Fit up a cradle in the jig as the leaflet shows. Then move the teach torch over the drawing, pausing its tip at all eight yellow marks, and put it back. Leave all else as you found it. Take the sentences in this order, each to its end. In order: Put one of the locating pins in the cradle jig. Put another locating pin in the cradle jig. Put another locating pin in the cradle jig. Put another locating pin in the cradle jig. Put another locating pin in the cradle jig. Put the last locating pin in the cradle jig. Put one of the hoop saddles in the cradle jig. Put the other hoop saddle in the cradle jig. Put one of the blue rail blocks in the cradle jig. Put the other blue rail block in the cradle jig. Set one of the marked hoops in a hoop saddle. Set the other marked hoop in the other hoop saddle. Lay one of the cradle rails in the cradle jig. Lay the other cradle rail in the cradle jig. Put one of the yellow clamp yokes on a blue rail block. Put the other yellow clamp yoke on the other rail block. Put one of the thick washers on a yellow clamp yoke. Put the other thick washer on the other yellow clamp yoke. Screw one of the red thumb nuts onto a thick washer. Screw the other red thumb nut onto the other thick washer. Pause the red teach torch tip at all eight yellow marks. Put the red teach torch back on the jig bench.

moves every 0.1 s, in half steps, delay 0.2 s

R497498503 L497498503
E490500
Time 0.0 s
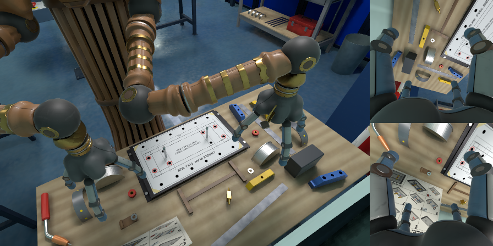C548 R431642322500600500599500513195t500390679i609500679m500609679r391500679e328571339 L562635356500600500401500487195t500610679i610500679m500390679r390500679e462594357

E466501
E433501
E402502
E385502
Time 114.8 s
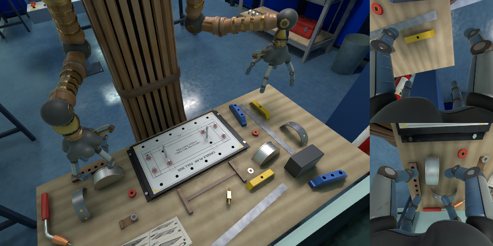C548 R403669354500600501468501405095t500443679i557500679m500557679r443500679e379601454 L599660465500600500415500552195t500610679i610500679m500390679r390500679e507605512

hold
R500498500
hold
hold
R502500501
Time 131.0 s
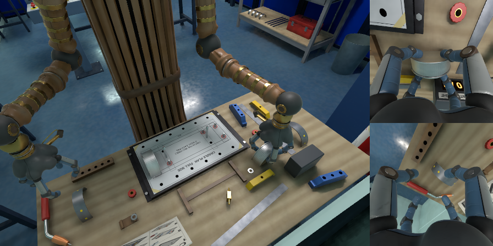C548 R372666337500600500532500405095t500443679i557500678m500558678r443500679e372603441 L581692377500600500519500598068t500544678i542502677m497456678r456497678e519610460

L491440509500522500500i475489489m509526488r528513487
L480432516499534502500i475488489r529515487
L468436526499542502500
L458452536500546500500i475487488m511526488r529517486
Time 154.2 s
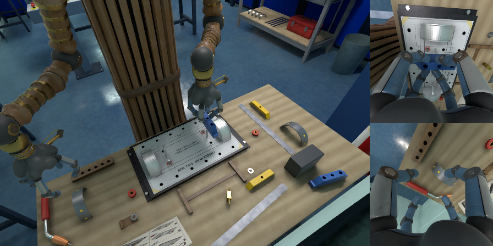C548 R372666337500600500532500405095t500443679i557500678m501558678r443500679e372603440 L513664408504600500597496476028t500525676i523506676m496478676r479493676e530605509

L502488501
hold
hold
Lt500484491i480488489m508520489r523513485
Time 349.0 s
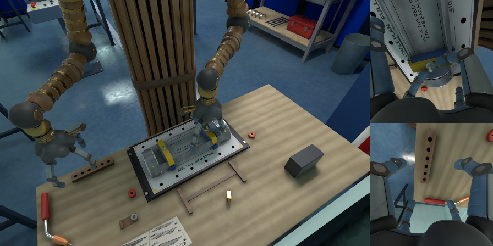C548 R380671353499600500497500400151t500412679i582500679m500583679r418500679e383606455 L515682402501600501416501554031t500525662i637500664m500475663r362500664e557603497

R556510464498462500500t500509500i488500500m500489500r512500500 L529438509500494500500
R555512466498462500500t500509500i488500500m500488500r512500500 L560444516500486500500
R555510468498462500500t500509500i488500500m500488500r512500500 L591464525500476500500i501500499e519478550
R553506465498462500500t500509500i488500500m500488500r512500500 L615486535500468500500e519472560
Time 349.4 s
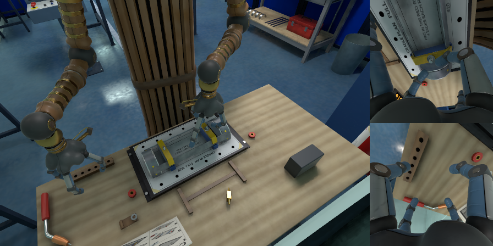C548 R392674344500600500526500404126t500423679i568500679m500569679r432500679e386608447 L520671403501600500414501551031t500526662i645500658m500475663r355500658e559601501

R553506465500462500500t500512500i488500500m500487500r512500500 L622498539500464500500e507472565
R554506463500462500500t500512500i487500500m500487500r513500500 L622498541500462500500e496474561
R554508463498462501500t500512500i487500500m500487500r513500500 L620496538500460500500e490478553
R554508463498462501500t500512500i487500500m500487500r513500500 L620496538500458500500e484482541
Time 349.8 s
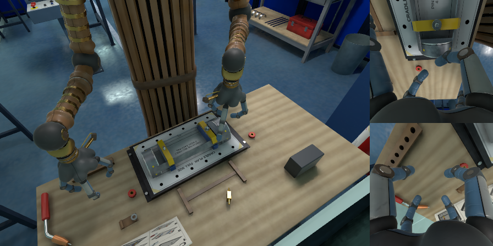C548 R404676336500600500554500416097t500437679i553500679m500554679r447500679e395610437 L544668410501600500404501528031t500526662i646500657m500475663r355500658e561595515

R556508464498462500500t500513500i487500500m500487500r513500500 L620496538500456498500e479488530
R558510462498462500500t500513500i487500500m500486500r513500500 L621496536499458498500e477496519
R559510458498462501500t500513499i488500499m500488499r511500499 L619496534499460498500e480502508
R562508455500462502500t500513500i493500499m500493499 L617496535500462498500e482508496
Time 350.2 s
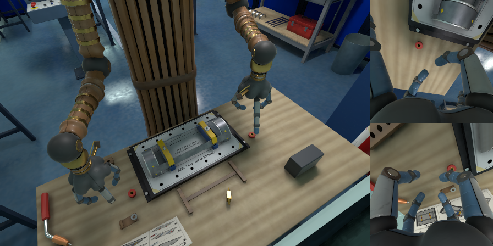C548 R415678328501600500574499433070t500451679i539500679m500540680r461500679e405611432 L568667418500600500400500500031t500526662i646500657m500475663r355500658e558593521

R566508454500464502500t500512500m500496499 L616494533500466498500e489512485
R566510456498468501500t500501499i495500498m500495498r505500498 L613494528500470498500e497514477
R556508464498476501500t500507496i485500494m500485494r515500494 L595496526500476498500e502512476
R541506473498482501500t500502500i501500500m501500500r499500500 L569496522500484498500e505508481
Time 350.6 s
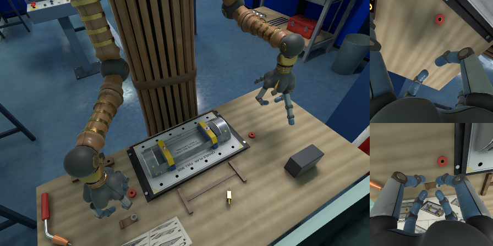C548 R430680318501600500591499458042t500468679i529500679m500529679r471500679e427609422 L595666425499600500404499471031t500526662i646500657m500475663r355500658e554594521

R520502484498490501500t500509497i493500496m500492496r507500496 L536496514500492498500
R503500497t500514494i484500491m500484491r516500491 L507496504
Rt500516492i477500487m500478487r522500487
Rt500492504i512500506m500512506r488500506
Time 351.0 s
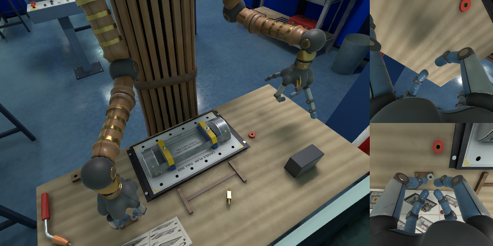C548 R440682312500600500596500472024t500475676i520500675m500519675r480500674e436606416 L612666430499600500409499458031t500526662i646500657m500475663r355500658e554596517

Rt500488507 L498498501500500498500
Rt500490506
R498508501r494500503
R494528501
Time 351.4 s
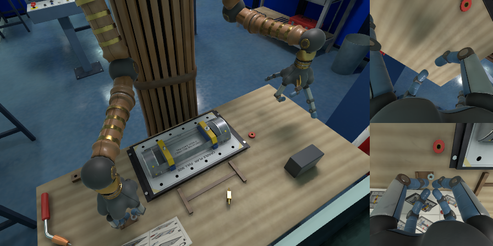C548 R439682312500600499596500471031t500473678i524500677m500524677r476500677e436606416 L611666430500600500409500458031t500526662i646500657m500475663r355500658e554596517

R491544502
R493552503
R495552503
R498546501
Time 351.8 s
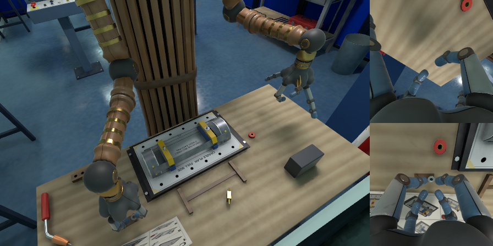C548 R439689312500600500596500471035t500472679i527500678m500527679r472500679e436606415 L611666430500600500409500458031t500526662i646500657m500475663r355500658e554596517

R498530501
R496512501
hold
hold
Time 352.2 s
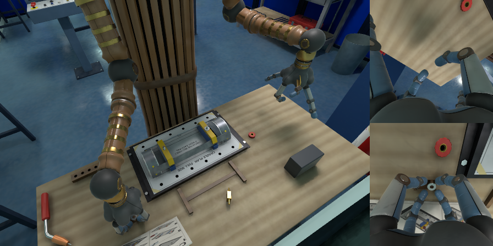C548 R438698312500600500596500471035t500472679i528500678m500527679r472500679e436606414 L611666430500600500409500458031t500526662i646500657m500475663r355500658e554596517

hold
hold
hold
hold
hold
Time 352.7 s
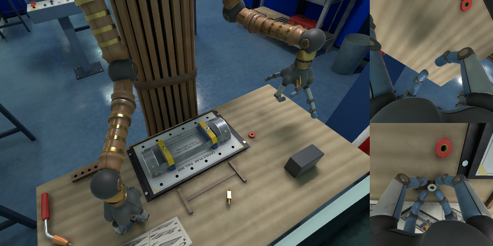C548 R438698312500600499596500471035t500472679i528500678m500527679r472500679e435606414 L611666430500600500409500458031t500526662i646500657m500475663r355500658e554596517

Rt500505500i496500500m500496500r505500500
hold
Rt500505500i495500500m500495500r506500500
Rt500505500i495500500m500495500r506500500
Rt500505500i495500500m500495500r506500500
Rt500505500i495500500m500495500r506500500
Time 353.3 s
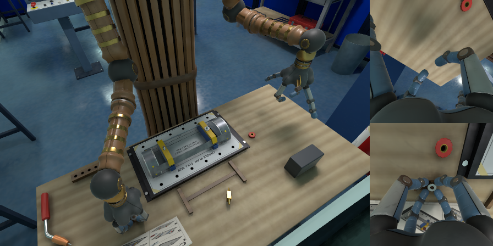C548 R438698312500600499596500471025t500478679i523500679m500523679r478500679e435606414 L611666430500600500409500458031t500526662i646500657m500475663r355500658e554596517

Rt500502499i498500499m500498499r503500498
R498500501t500504497i494500496m500493496r507500495
Rt500506495i491500494m500490494r510500493
Rt500506496i491500495m500491495r510500495
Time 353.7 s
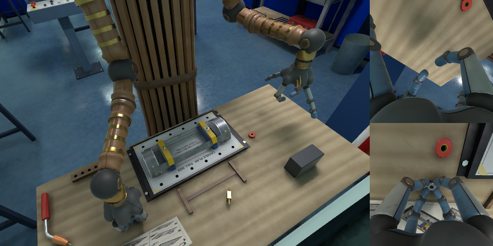C548 R438698312500600499596500471021t500480680i521500679m500521680r480500680e435606414 L611666430500600500409500458031t500526662i646500657m500475663r355500658e554596517

Rt500506497r509500496
Ri492501496
Rr509499496
hold
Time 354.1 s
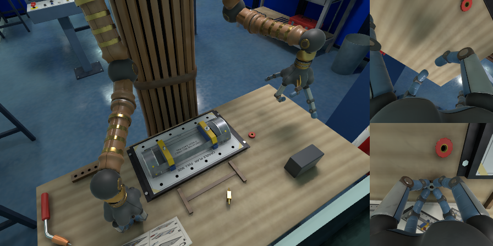C548 R438698312500600499596500471019t500481678i520499678m500519678r481500679e435606414 L611666430500600500409500458031t500526662i646500657m500475663r355500658e554596517

hold
R498486501
R498470501
R500456502500498498500
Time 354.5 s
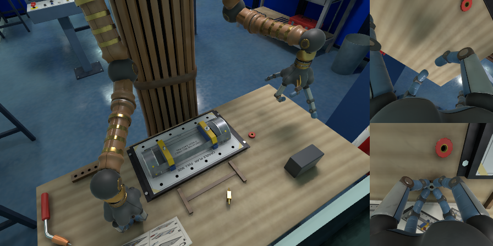C548 R438698312500600499596500471019t500481678i520499678m500519678r481500679e435606414 L611666430500600500409500458031t500526662i646500657m500475663r355500658e554596517

R499446504500494498500e504500507
R502434511500490500500r503500498
R498502501500500500500t500496503i506500504m500505504r496501503
Rt500499503i503500504m500502504r499501503
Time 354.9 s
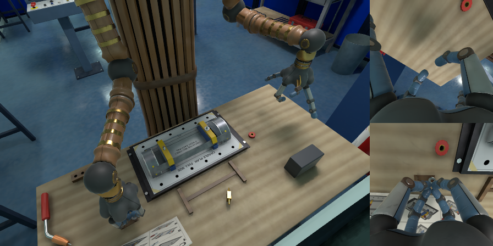C548 R439685313500600499597499475007t500486676i513500675m500513675r488499675e434607417 L611666430500600500409500458031t500526662i646500657m500475663r355500658e554596517

Rt500501502
Rt500504501i497500501m500496501r503500501
Rt500505500i496500500m500495500r504500500
Rt500505500i495500500m500494500r505500500
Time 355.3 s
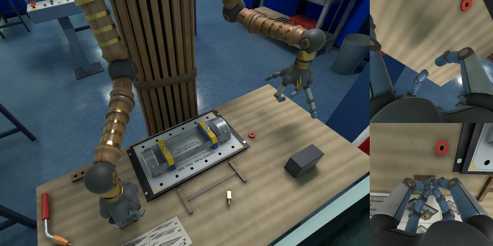C548 R438689312500600499596499473010t500485679i517500679m500515679r487500679e435606416 L611666429500600500409500458031t500526662i646500657m500475663r355500658e554596517

Rt500506500i495500500m500494500r506500500
Rt500497499i501500500m500502499r497500499
Rt500491499i507500499m500509498r490500499
Rt500487499i513500499m500517501r485500499
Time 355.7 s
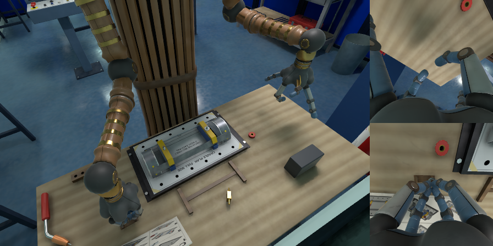C548 R438689312500600499596499473005t500488680i513500680m500513681r488500681e435606416 L611666430500600500409500458031t500526662i646500657m500475663r355500658e554596517

Rt500487500i513500500m500513500r486500500
hold
hold
hold
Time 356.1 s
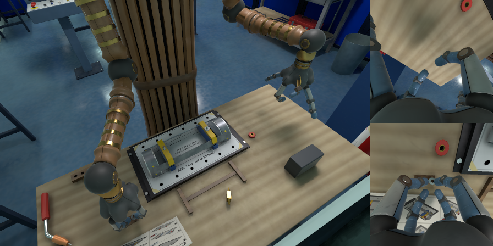C548 R438690312500600499596499473032t500474679i525500679m500526680r475500679e435606416 L611666430500600500409500458031t500526662i646500657m500475663r355500658e554596517

hold
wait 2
R500510502
R500524502500502500500
R500530502
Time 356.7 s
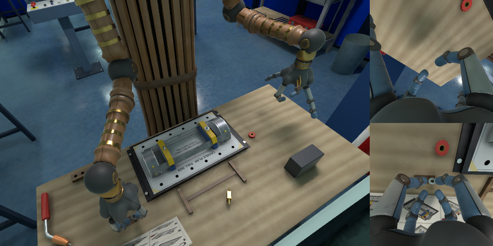C548 R438691312500600499596499473035t500472679i528500679m500527679r472500679e435606416 L611666430500600500409500458031t500526662i646500657m500475663r355500658e554596517

R500528502500502500500
R497526503500502500500
R497524503500502500500
R498514501
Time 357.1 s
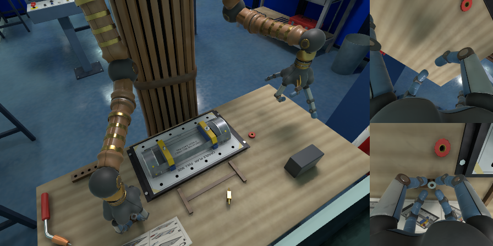C548 R439697312500600500596500472035t500472679i528500679m500527679r472500679e435606414 L611666430500600500409500458031t500526662i646500657m500475663r355500658e554596517

hold
hold
R497500505
R496500507
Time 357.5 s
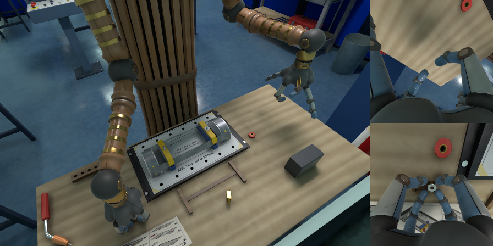C548 R438699312500600500596500471035t500472679i528500679m500527679r473500679e436606414 L611666430500600500409500458031t500526662i646500657m500475663r355500658e554596517

hold
hold
Rr499499501
hold
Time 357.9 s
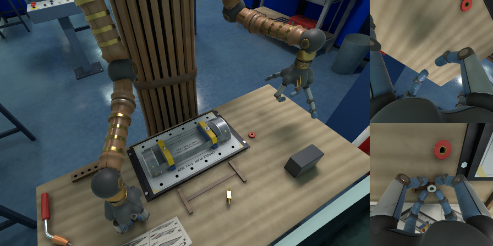C548 R438699313500600500596500471035t500472679i528500679m500527679r473501679e435606415 L611666430500600500409500458031t500526662i646500657m500475663r355500658e554596517

Rt500504500i497500500m500497500r502499501
R497498503t500506500i495500500m500494500r505499500
R497498503t500506500i495500500r506499500
Rt500506500i494500500m500494500r506500500
Rt500506500i494500500m500494500r506500500
Rt500501499i494500499m500498499r506500499
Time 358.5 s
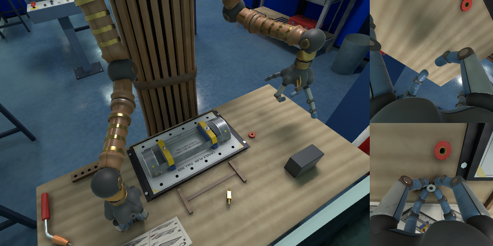C548 R438699313500600500596500471023t500479679i522500679m501522680r478500679e435606415 L611666430500600500409500458031t500526662i646500657m500475663r355500658e554596517

Rt500500499i494500500r501500499
Rt500506498i496500498m499493497r506500497
Rt500509497i492500495m499488495r510500495
Rt500509496i491500494m500488495r512500494
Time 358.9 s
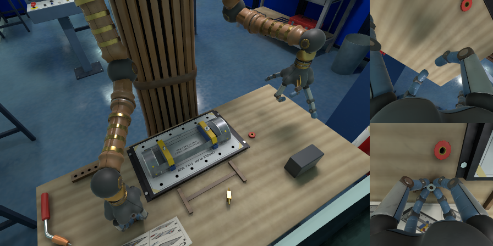C548 R438699313500600500596500471021t500480679i519500680m500521680r479500680e435606415 L611666430500600500409500458031t500526662i646500657m500475663r355500658e554596517

Rm500488494
R498496501
R498486501
R500472502
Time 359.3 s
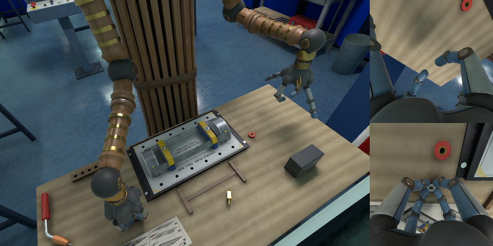C548 R438698313500600500596500471019t500481679i518500679m501520680r479500679e435606415 L611666430500600500409500458031t500526662i646500657m500475663r355500658e554596517

R499458504500498500500
R499448506500494500500
R500436510500492498500
R504426519500490498500
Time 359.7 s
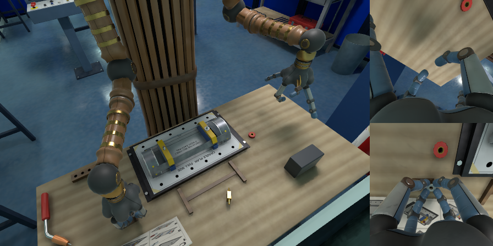C548 R439690313500600499596500473019t500481679i518500679m501520680r479500679e433607417 L611666430500600500409500458031t500526662i646500657m500475663r355500658e554596517

R513426534500486500500
R521432550502482500500
R528444566502482499500
R531460577502482499500
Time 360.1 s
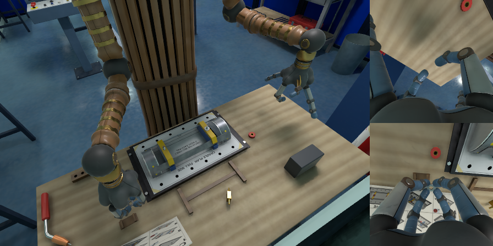C548 R442674320500600499599500483019t500481679i518500679m501520680r479500679e425609424 L611666430500600500409500458031t500526662i646500657m500475663r355500658e554596517

R532476583502480499500
R535486586502480499500e409500528
R535494588503480497500i492501496m498488494r512499494e411496522
R535498588503480497500e422494519
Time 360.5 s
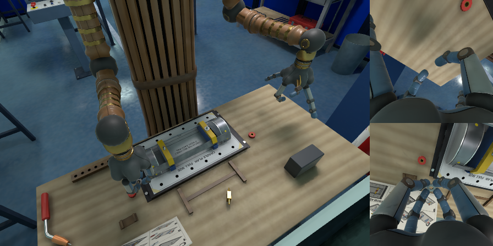C548 R450667338500600498600500497019t500481679i518500679m501520680r479500680e405611432 L611666430500600500409500458031t500526662i646500657m500475663r355500658e554596517

R535500588502482499500
R539500589502482499500
R539500589502482499500
R536500584502484499500
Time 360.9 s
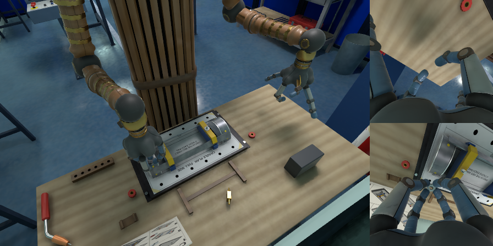C548 R458667357500600498599500512019t500481679i518501679m500520680r479500680e389609436 L611666430500600500409500458031t500526662i646500657m500475663r355500658e554596517

R530504575502488499500
R523510561502490499500
R513522540
R506530520502498499500
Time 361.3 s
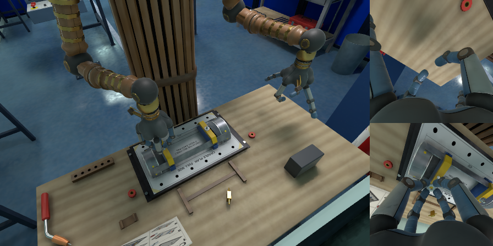C548 R465668373501600498598500522019t500481679i518501679m500520680r479500680e383607437 L611666430500600500409500458031t500526662i646500657m500475663r355500658e554596517

R500520508
R499506504
hold
hold
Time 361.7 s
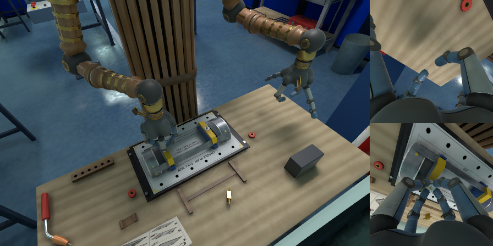C548 R467672376501600499597499523019t500481679i518501679m500520680r479500680e382607437 L611666430500600500409500458031t500526662i646500657m500475663r355500658e554596517

hold
R495502503
R493504504
R495506505498500500500
R497506505t499508496i493500496m500488494
R497508503
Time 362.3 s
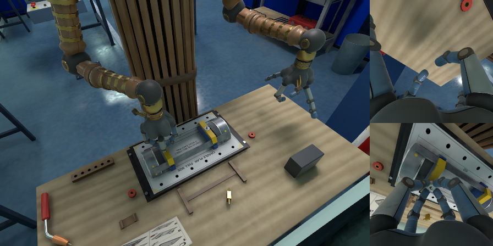C548 R466673376501600499597499523019t500481679i518501679m500520680r479500680e381607438 L611666430500600500409500458031t500526662i646500657m500475663r355500658e554596517

R498508501500500500500
R500508502e499498494
R500508502
R498510501
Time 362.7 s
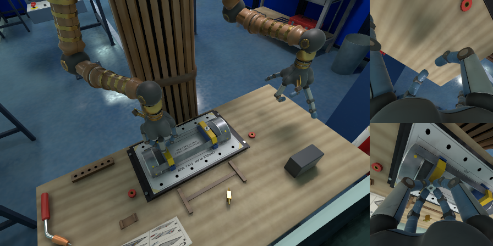C548 R466675377501600499597499523019t500481679i518500678m501520680r479500679e381607437 L611666430500600500409500458031t500526662i646500657m500475663r355500658e554596517

R498498501
hold
hold
hold
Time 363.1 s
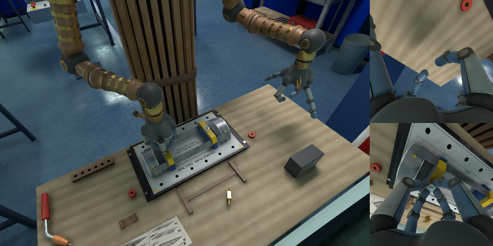C548 R466675377501600499597499523019t500481679i518500678m501520680r479500679e380606437 L611666430500600500409500458031t500526662i646500657m500475663r355500658e554596517

Rt499508496i494500497m499488494
hold
R497498503
R497496503
R498494501
